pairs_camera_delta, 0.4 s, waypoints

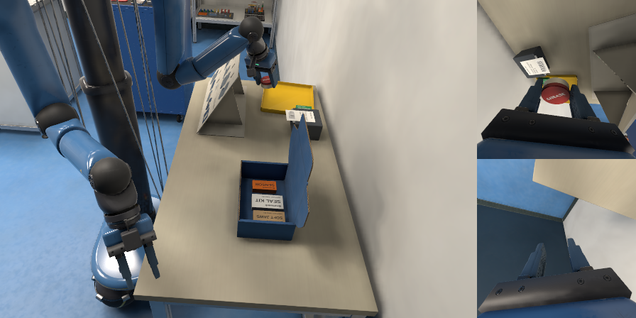R -202 247 675, 23 96 18, 87 -28 39, 44. L 102 -279 1157, 28 51 81, -85 -26 46, 53. Base. Camera 1677, 6 -74 -67

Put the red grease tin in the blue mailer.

R: position x=+0 y=+0 z=+0 | L: position x=-10 y=+136 z=-82 rotation rx=-2.8 ry=+10.9 rz=+18.9 grip=-10 | base forward=+0 left=+0 turn_left=+0.0
